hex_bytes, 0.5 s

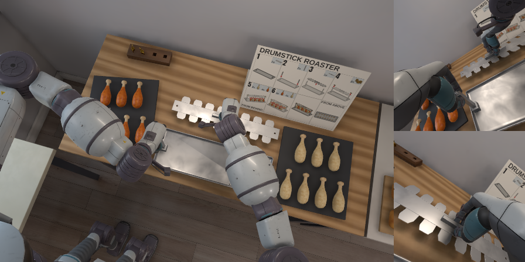R 124 1153 393, 0 100 0, 27 0 96, 6, tips 21 45 153, 34 71 154, 9 71 155. L -139 1068 273, -1 100 8, -22 8 -97, 3, tips 21 -42 153, 24 -74 156, 9 -56 79. Base. Camera 1216, 0 96 28, 100 0 0

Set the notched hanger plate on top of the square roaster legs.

80A6F564F800800800FFF8008008008008008008008008007E37F461D800800800DC57FA87E8027EE76C7F780081287C800800800
